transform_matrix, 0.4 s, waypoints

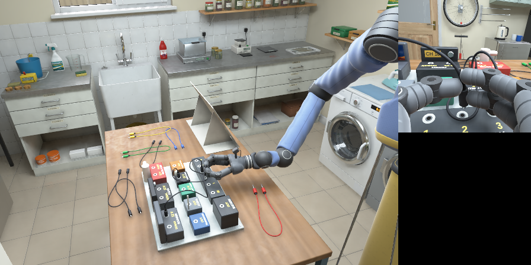R 477 -688 105, 85 -53 -7, -53 -85 0, 0, tips 0 -14 159, 15 4 161, -15 13 161. Base. Camera 1113 112 871, -53 -69 -50, -78 62 -3
matrix: 0.055 -0.528 0.847 0.477 -0.038 -0.849 -0.527 -0.688 0.998 -0.003 -0.067 0.105; gripper: 0.000; thumb: 0.000 -0.014 0.159; index: 0.015 0.004 0.161; middle: -0.015 0.013 0.161
base: 0.000 0.000 0.000

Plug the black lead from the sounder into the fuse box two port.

matrix: 0.069 -0.536 0.841 0.474 -0.112 -0.842 -0.528 -0.687 0.991 -0.057 -0.118 0.101; thumb: 0.000 -0.007 0.155; index: 0.015 -0.002 0.157; middle: -0.015 0.005 0.157
